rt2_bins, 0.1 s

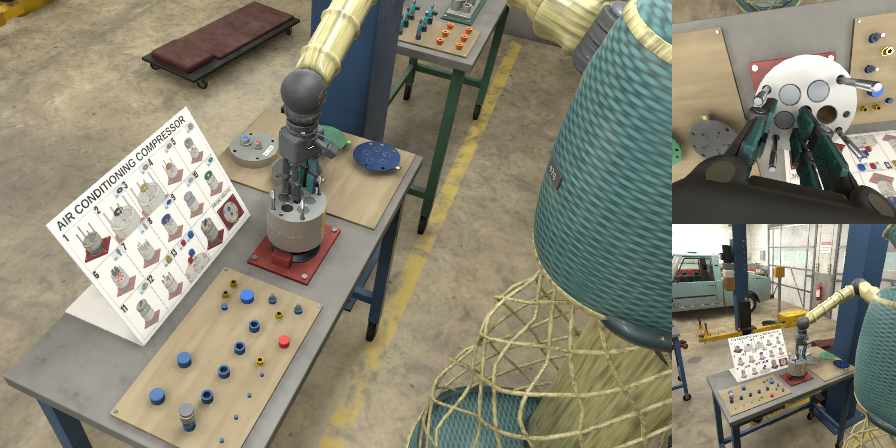R 626 -221 156, 1 1 -100, 70 71 1, 29. Camera 567 762 991, -2 -72 -69, -100 -4 7

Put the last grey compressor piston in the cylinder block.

0 128 128 135 128 128 128 189
